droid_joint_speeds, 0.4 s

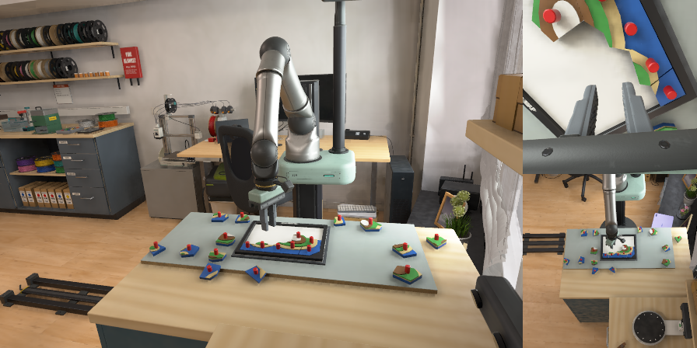R joints 11 40 8 105 -9 36 -59, 547 -46 79, 0 0 -100, 88 -48 0, 24. Torso joints 594. Base. Camera 1441 170 544, -92 -24 -31, -23 97 -6

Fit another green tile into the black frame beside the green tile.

[0.49, 0.13, 0.02, -0.27, -0.02, 0.14, -0.48, 0.78, 0.000, 0.000, 0.000, 0.000]
